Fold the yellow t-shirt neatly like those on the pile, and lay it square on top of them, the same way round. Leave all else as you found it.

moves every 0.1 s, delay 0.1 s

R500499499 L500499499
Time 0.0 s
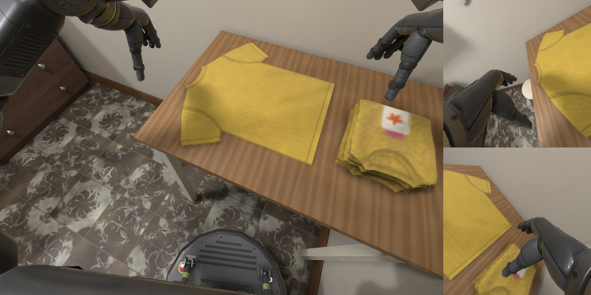C561 R579569332500600500511500599096t515488623i521606624m504606625r487607622l472604602e615578273 L456575353500600500489500401096t515512623i521394624m504394625r487393622l472396602e391563296

B499504495
B496515482
B492530465
B488543450
B487552440
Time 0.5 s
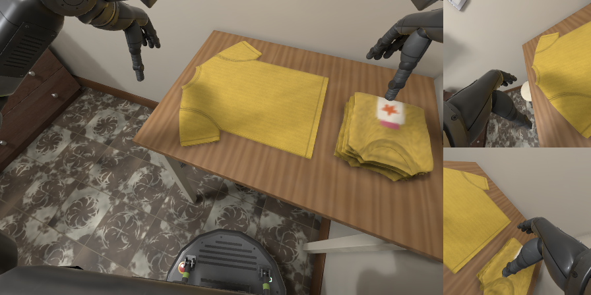C561 R578569332499600500511501599096t515488623i521606624m504606625r487607622l472604602e614578275 L455574353499600500489500401096t515512623i521394624m504394625r487393622l472396602e390563294

B487555437
B487552439
B488546446
B491537457
B494523473
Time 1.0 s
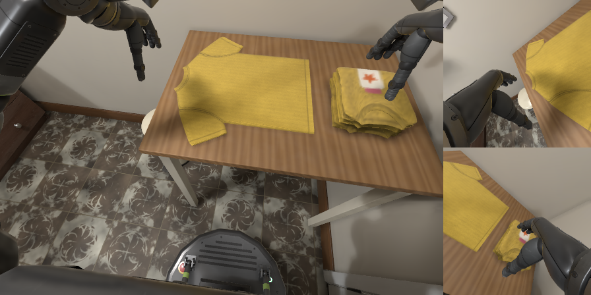C561 R579569333500600500511500599096t515488623i521606624m504606625r487607622l472604602e617579275 L456575354500600500489500401096t515512623i521394624m504394625r487393622l472396602e393563296

hold
hold
R503501499 L504499499m500501500r500501500 B500500500
R498502499t500503501i500498501m500499500r500499500l500499501 L502502496t500497501i500502501r500502500l500501501
R493504499t500509502i500496501m500497500r500496500l500498501e503499497 L500505493t500491502i500505501m500502500r500504500l500503501
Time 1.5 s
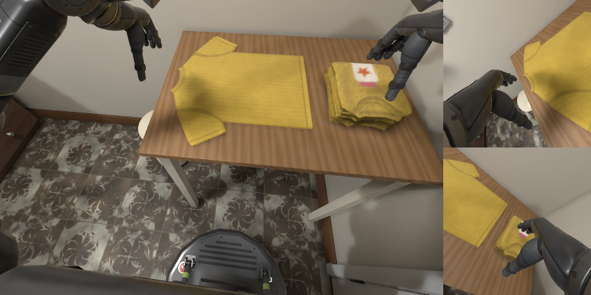C561 R579570332500600500511501599096t515488623i521606624m504606625r487607622l472604602e614579272 L456575353499600500489500401096t515512623i521394624m504394625r488394622l472396602e390563296

R493507500t500501500i500499500m500499500l500498501e506498494 L503507492t500499500i500501500m500501500l500502501
R496510501t500510502i500494501m500495500r500496500l500497502e505499494 L507508492t500490502i500505501m500506500r500504500l500503502
R496512502t500500499i500497500m500498500r500498500l500501500e506498493 L510509491t499500500i500502500m500502500r500502500l500499500
R495512502t500504501i500497501m500499500r500495500l500497501e507496492 L510510490t500497500i500505500m500505500r500505500l500501500
R493512501t500514501i500492501m500497500l500496502e507495493 L509511489t500499500i500501500m500501500l500504502
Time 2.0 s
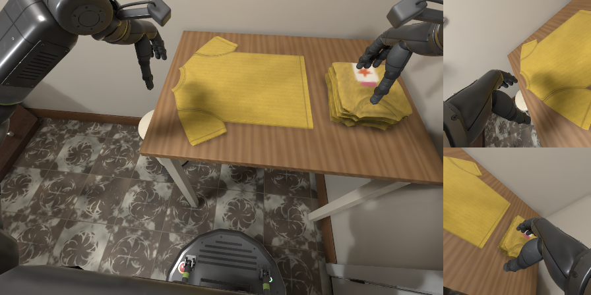C561 R577575334500600500511500599089t515496625i521599625m504602625r488601622l472602604e617578270 L460580349500600500489500401089t515504625i521401625m504399625r488399622l472398604e391565296

R493514501t500503500i500496500m500495500r500496500e507496493 L509512489t500488501i500506501m500504500r500505500l500506503
R493515502m500495500r500496500l500498501e503501495 L510513488t500498499i500504500m500504500r500504500l500499500
R493514502t500497499i500499499m500495500r500495500l500496501 L510512488t500500499m500505500r500505500l500501501
R493515502t500501499i500497499m500495500r500495500l500497501 L510512488t500501499i500502499m500505500r500505500l500503501
R493516502t500503500i500496500m500495500r500495500l500497501 L511514488t500496500i500504500m500505500r500505500l501506502
